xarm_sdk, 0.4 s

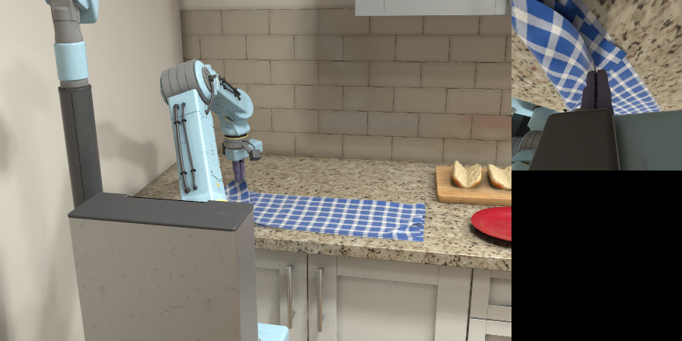R 601 124 973, 3 -2 -100, 87 -50 4, 2. Base. Camera -974 -385 1541, 91 27 -32, 27 -96 -3
arm.set_servo_cartesian([601.3, 124.1, 973.0, 177.8, 0.3, 60.3])
arm.set_gripper_position(19)
base.move(0.0, 0.0, 0.0)

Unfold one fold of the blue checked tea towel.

arm.set_servo_cartesian([599.8, 125.8, 977.8, 178.4, 0.5, 59.8])
arm.set_gripper_position(1)
base.move(0.0, 0.1, 0.0)
